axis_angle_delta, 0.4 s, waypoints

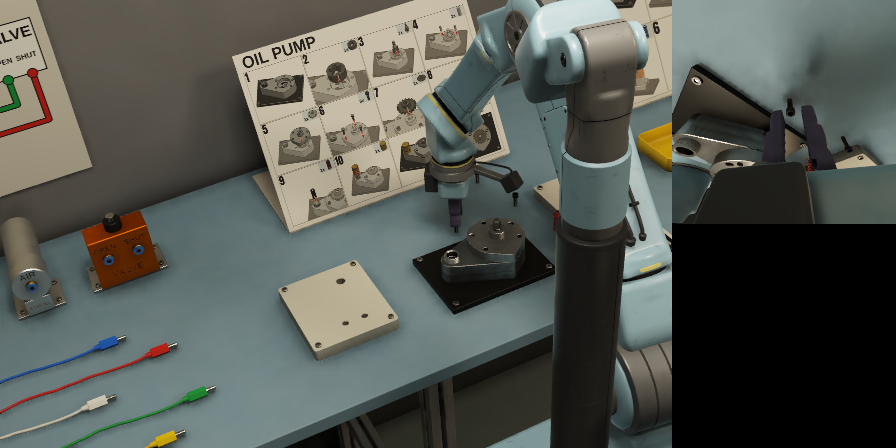R 532 -12 37, 0 0 -100, 82 -57 0, 18. Camera -518 540 972, 75 -25 -61, -40 -91 -12

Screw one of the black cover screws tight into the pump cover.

position: 0.1 0.0 -0.4; rotation: -0.67 0.04 -0.74 0.7
